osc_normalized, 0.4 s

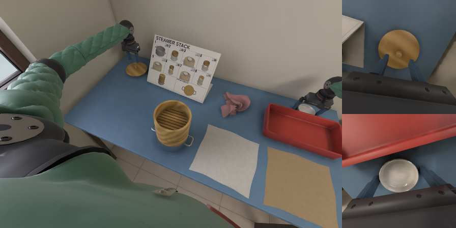R 949 -472 15, 0 0 -100, 0 100 0, 110. L 850 655 98, 0 -1 -100, 1 100 -1, 55. Base. Head 25 55. Camera 132 32 754, 51 24 -82, 42 -91 0

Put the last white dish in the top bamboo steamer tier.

[0.002, 0.002, -0.002, 0.000, 0.000, 0.000, -0.94, 0.000, -0.007, 0.004, 0.000, 0.000, 0.000, 0.01, 0.000, 0.000, 0.000, 0.000, 0.000]
